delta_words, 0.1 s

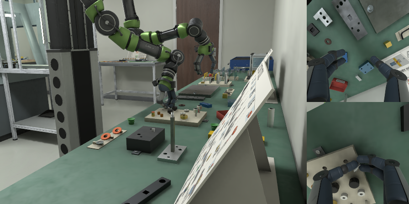R 55 295 1126, 0 100 0, 62 0 79, 0, tips 0 -9 129, 12 6 130, -12 9 131. L 273 148 1322, 0 100 0, 90 0 44, 60, tips 0 39 146, 12 -38 146, -12 -38 146. Base. Camera 313, -1 23 97, 100 3 0

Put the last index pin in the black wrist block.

R up 6t500502499i500500500m500497499 L right 0 close 1t500499500i500500500m500500500
